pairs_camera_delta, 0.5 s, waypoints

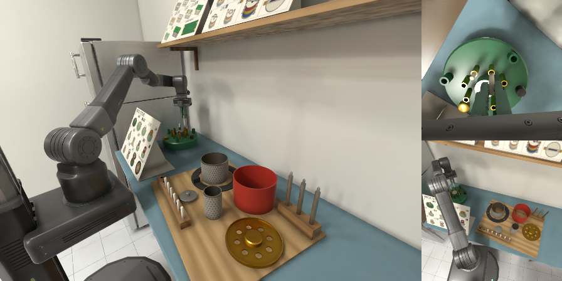R -178 -159 1282, 4 92 38, 97 6 -25, 9. Base. Camera 520, -4 -92 -39

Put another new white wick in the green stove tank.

position x=+0 y=+18 z=+6 grip=-3 | base forward=+0 left=+0 turn_left=+0.0
